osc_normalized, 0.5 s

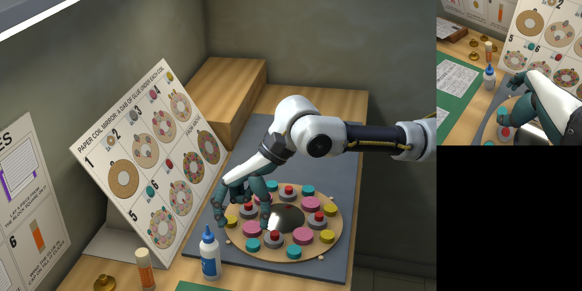R 462 -299 83, 8 37 -92, 91 -40 -8, 66, tips 15 6 124, 24 87 125, 6 88 125, -10 40 66, -22 39 59. Base. Camera 553 383 684, -7 -85 -53, -99 12 -7

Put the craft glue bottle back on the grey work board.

[0.180, -0.002, 0.062, 0.490, -0.239, 0.073, -0.38, 0.000, 0.000, 0.000, 0.000, 0.000, 0.000, 0.000, 0.000, 0.000, 0.000, 0.000, 0.000, 0.000, 0.000, 0.000, 0.000, 0.000, 0.000]
